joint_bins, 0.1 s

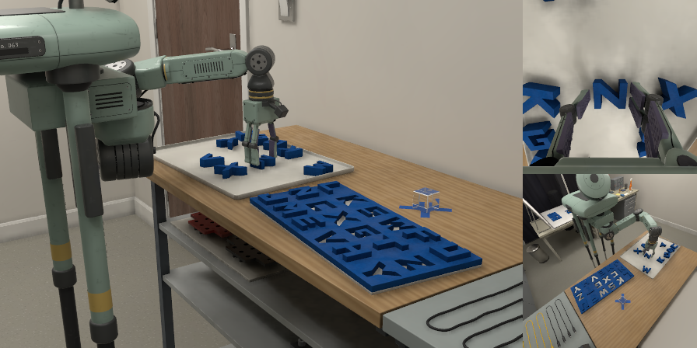R joints -76 104 77 113 72 96 38, 642 132 35, 0 0 -100, -97 -22 0, 63. Torso joints 540. Base. Camera -225 -1324 517, 49 82 -30, 86 -52 -2

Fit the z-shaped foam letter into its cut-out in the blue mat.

128 128 128 128 128 128 128 80 128 128 128 128
